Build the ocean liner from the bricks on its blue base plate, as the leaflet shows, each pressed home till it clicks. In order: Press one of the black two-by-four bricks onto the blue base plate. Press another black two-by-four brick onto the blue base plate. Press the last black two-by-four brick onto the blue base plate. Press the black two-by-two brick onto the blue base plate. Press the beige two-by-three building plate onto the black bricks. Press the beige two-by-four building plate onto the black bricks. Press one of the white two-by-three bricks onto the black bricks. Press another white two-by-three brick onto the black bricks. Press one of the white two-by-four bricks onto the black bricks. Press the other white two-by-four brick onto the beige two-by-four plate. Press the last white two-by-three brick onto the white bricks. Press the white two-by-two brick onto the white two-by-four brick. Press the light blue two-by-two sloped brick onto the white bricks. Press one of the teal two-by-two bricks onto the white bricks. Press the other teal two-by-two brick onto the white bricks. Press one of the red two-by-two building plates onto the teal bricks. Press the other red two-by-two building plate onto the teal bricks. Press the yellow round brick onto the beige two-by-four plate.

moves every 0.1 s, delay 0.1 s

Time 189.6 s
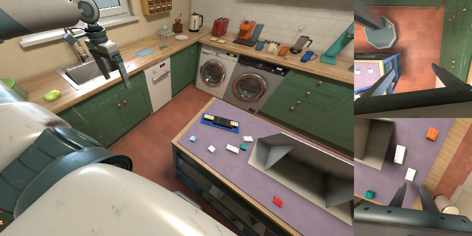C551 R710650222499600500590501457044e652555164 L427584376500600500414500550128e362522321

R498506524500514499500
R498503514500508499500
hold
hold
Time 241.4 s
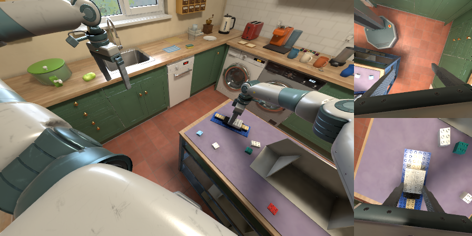C551 R593658376501600500445500416062e610561298 L428586376500600500414500550128e363523322

R500500499
R500498499
hold
hold
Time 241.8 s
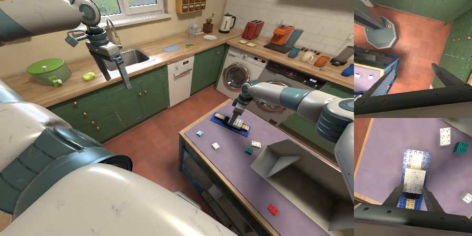C551 R592658374500600500445500416062e610560296 L427586375500600500414500550128e363523320

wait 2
R500498498
hold
R501498498
hold
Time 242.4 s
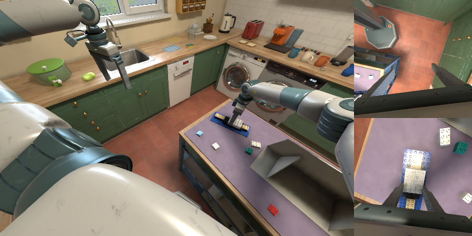C551 R592658374501600500445500416062e610559296 L427586375500600500414500550128e362523320

hold
R500498498
hold
R500499498
R501500498
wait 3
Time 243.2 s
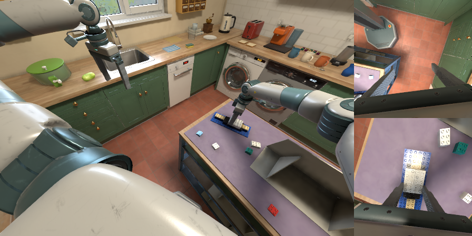C551 R592658374501600500445500416062e610559296 L427586375500600500414500550128e362523320

hold
hold
R500499498500500500514
hold
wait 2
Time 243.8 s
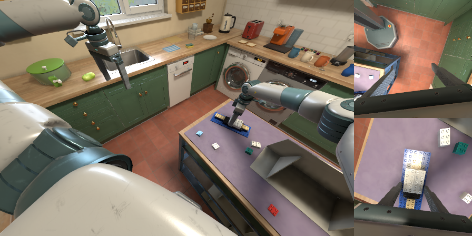C551 R592658374500600500445500416076e611559296 L427586375500600500414500550128e362523320

hold
R500496499
R500491499
R500478499
R501471499
R500475498
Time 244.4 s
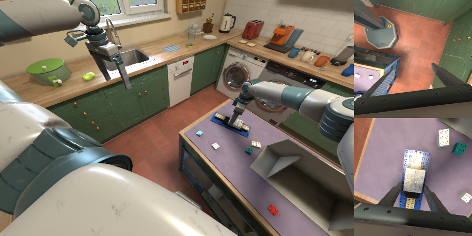C551 R592656374501600500445500416076e611558296 L427586375500600500414500550128e362523320

R500486498
hold
hold
hold
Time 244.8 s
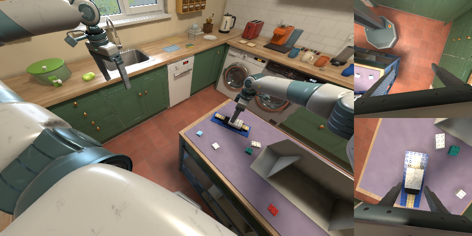C551 R592649374501600500445500416076e612554295 L427586375500600500414500550128e362523320

hold
hold
R500500498
hold
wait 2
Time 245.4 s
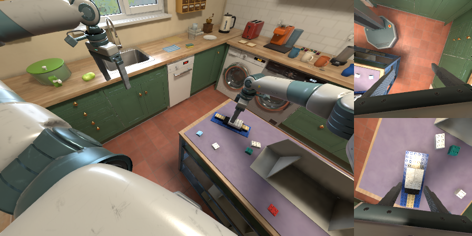C551 R592650374500600500445500416076e612554295 L427586375500600500414500550128e362523320

R502499498
R511498494
R523497490
R539495486
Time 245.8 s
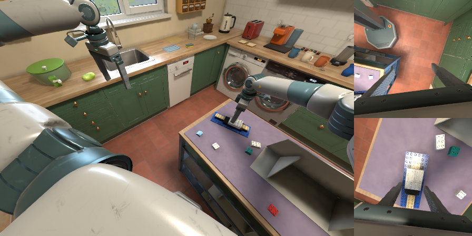C551 R594650373501600500445500416076e612554295 L427586375500600500414500550128e363523320

R550494483500499500500
R558493480
R560493478500499500500
R559495474500499500500
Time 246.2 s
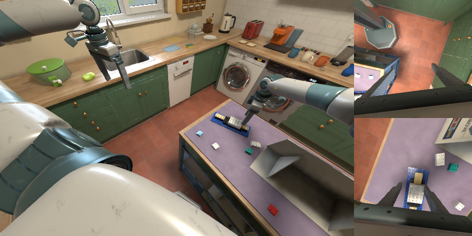C551 R610648368500600500446500416076e621553289 L427586375500600500414500550128e362523320

R556497471
R552500466
R550502463
R549503460
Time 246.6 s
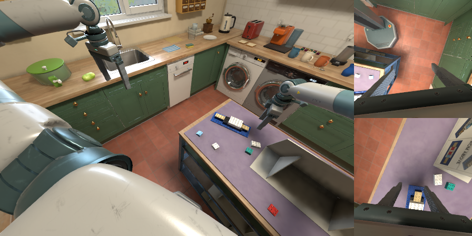C551 R629647359500600500446500416076e632552279 L427586375500600500414500550128e362524320

R550503459
R550502459
R550501458
R548499456
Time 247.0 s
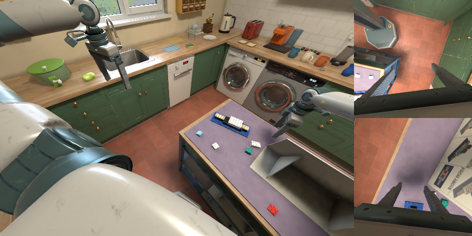C551 R646649346501600500446500416076e642552267 L427586375500600500414500550128e362524320

R545498453
R541499450
R540500449
R540500448
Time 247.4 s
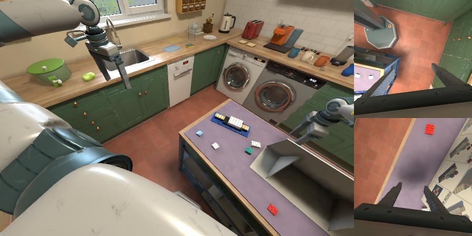C551 R661649330501600500447500416076e650551252 L427586375500600500414500550128e362524320

R540499449
R540499449
R539500450
R540500451
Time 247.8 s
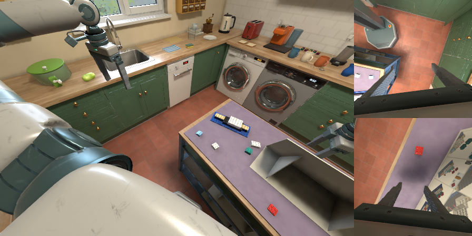C551 R675649313500600500446500416076e656551237 L427586376500600500414500550128e362524320

R540500451
R539499451
R538500450
R539500450
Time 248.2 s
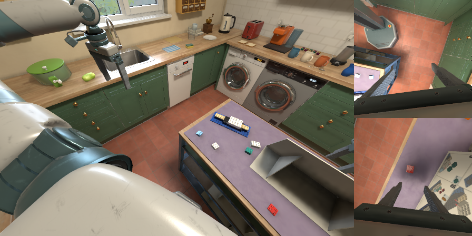C551 R689649297500600500446500416076e659552224 L427586376500600500414500550128e362524320

R540501449
R539501448e503502472
R537500446500501501500
R534500446501502501500
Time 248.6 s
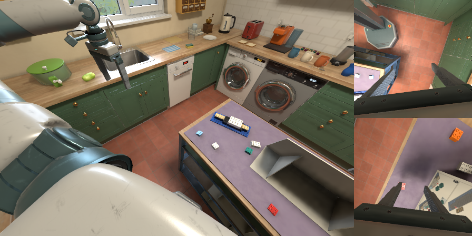C551 R702649280500600500446500416076e661552212 L427585376500600500414500550128e362523321

R533499445501503501500
R531500446501503501500
R528500445501504502500
R517501443501504502500
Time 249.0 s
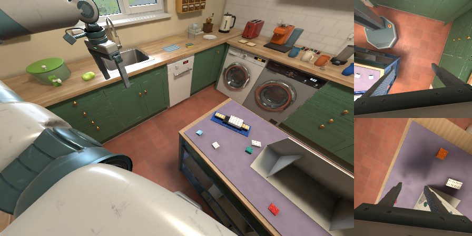C551 R714648262498600501444500417076e661553202 L427584376500600500414500550128e362523321

R506500440501505502500
R496500439502505502500
R489500439502506502500
R475502447502506502500
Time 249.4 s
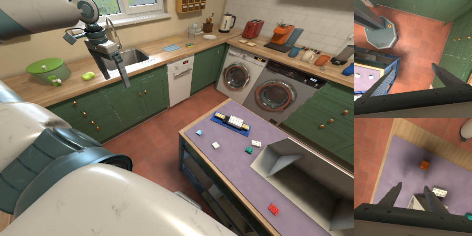C551 R716648242496600503439500421076e659553188 L427584376500600500414500550128e362523320

R461503458501507502500
R449505468501506502500
R445506475501506501500
R452507483501504501500
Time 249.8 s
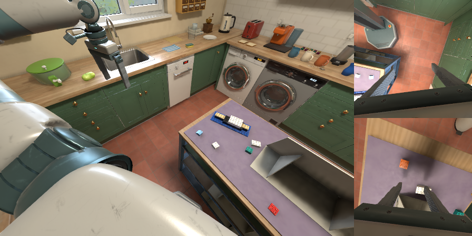C551 R704650228495600505433500425076e654554168 L427584376500600500414500550128e362523321

R463508491
R478506497
hold
hold
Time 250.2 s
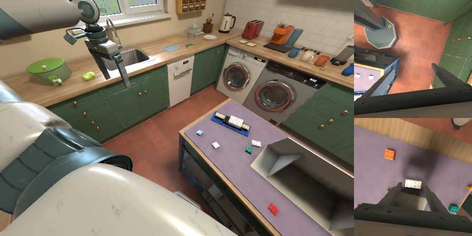C551 R692653225495600506431501427076e649554157 L427584376500600500414500550128e363523321

hold
hold
hold
R499499499
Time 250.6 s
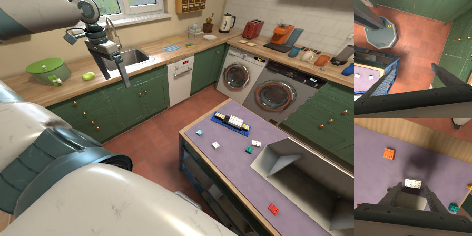C551 R692653225494600506431500427076e649554157 L427584376500600500414500550128e362522321

hold
R498499500
hold
hold
hold
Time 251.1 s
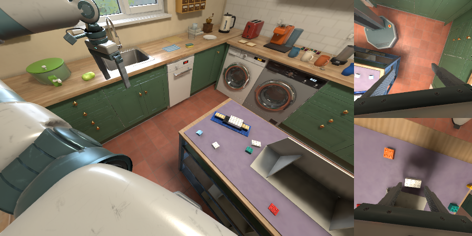C551 R691653225494600506431500427076e649554157 L427584376500600500414500550128e362523321

R501505499
R502511498
R501518498
R499520499
R498519500
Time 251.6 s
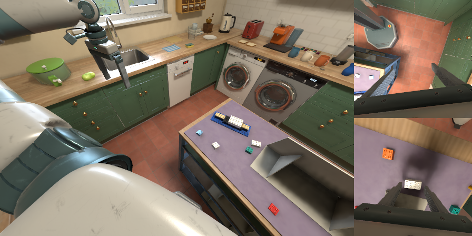C551 R692656225494600506431500427076e650554158 L427584376500600500414500550128e362523321

R498516500
R499511499500500500500
R499506500
hold
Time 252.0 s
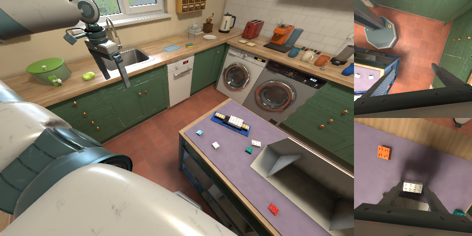C551 R692662225494600506431500427076e651555160 L427584376500600500414500550128e362523321

R499501500
hold
hold
hold
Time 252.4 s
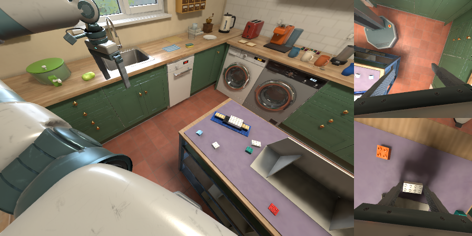C551 R692663225494600506431500427076e651555161 L427584376500600500414500550128e362523321

R500499499500500500460
R500498499500500500460
R499498499500500500460
R499499500500500500490
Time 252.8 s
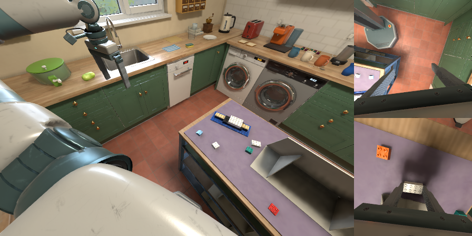C551 R692663225494600506431500427062e651555161 L427584376500600500414500550128e362523321

R499499500500500500490
R499499500500500500490
hold
hold
hold
R500499499
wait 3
R499487500
R502475500
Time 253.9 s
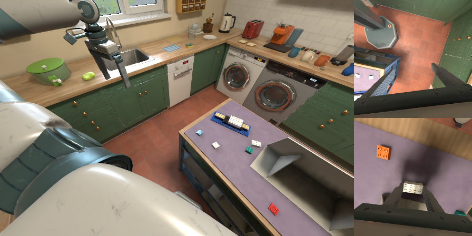C551 R692663225494600506431500427062e651555161 L427584376500600500414500550128e362523321

R514464502500499500500
R527462503500498500500
R542467510500496500500
R549476517500495500500e517494541 Le501500501
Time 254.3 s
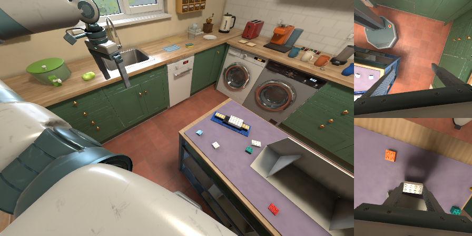C551 R696653226494600506432500426062e651554160 L427584376500600500414500550128e363523321

R548485527500495499500
R543489536500495499500
R530492546499495498500
R518495555500494499500
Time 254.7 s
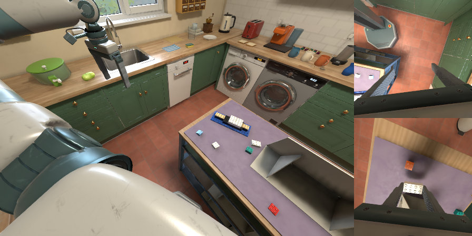C551 R712647233492600506436500423062e656552175 L427584376500600500414500550128e362522321

R506496561500494499500
R497498562500495499500
R486498561500496499500e504497545
R476499557500496499500
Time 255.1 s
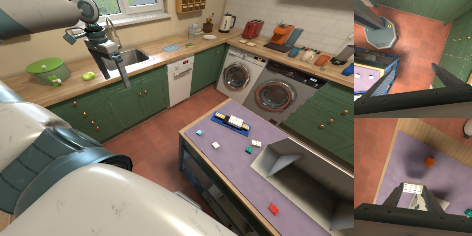C551 R716645253493600505442500419062e660553195 L427584376500600500414500550128e362523321

R469499555
R465499554501497500500
R464498553
R463496551500498500500
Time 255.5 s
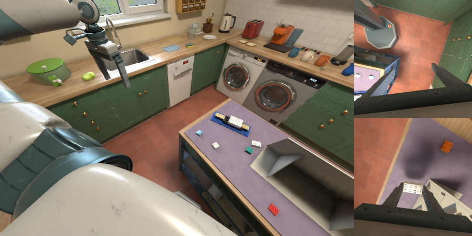C551 R707646272493600505445500417062e661552206 L427585376500600500414500550128e362523321

R462496549
R461497548e497495533 Le501499500
R461498548
R460498549501500501500
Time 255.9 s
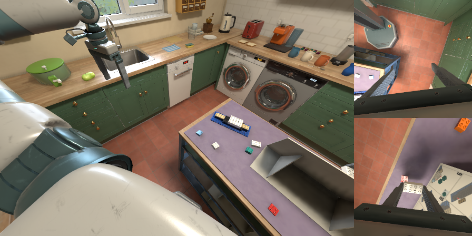C551 R695645290493600504446500416062e660551215 L427585376500600500414500550128e362523320

R459498549
R458498549
R458498548
R458498547
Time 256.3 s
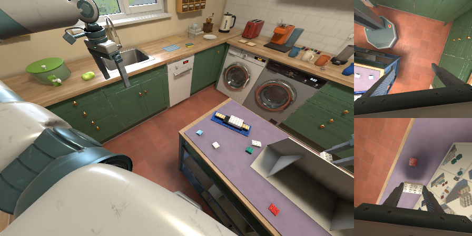C551 R681644307493600505446500416062e659549227 L427584376500600500414500550128e362522320

R459497547e487496544
R459498547
R459498548
R459498549
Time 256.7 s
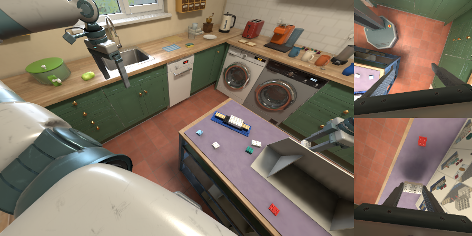C551 R667644323493600505446500416062e655548241 L427584376500600500414500550128e362522320

R458497548
R458496545
R455496542
R452497540
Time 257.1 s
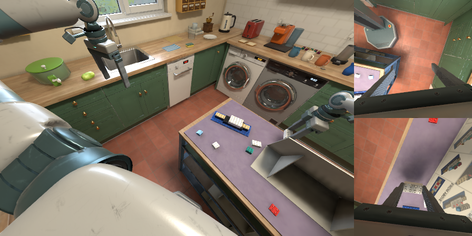C551 R653643339492600505446500416062e648548256 L427584375500600500414500550128e362522320

R451496538
R450496537
R450496536
R448497536
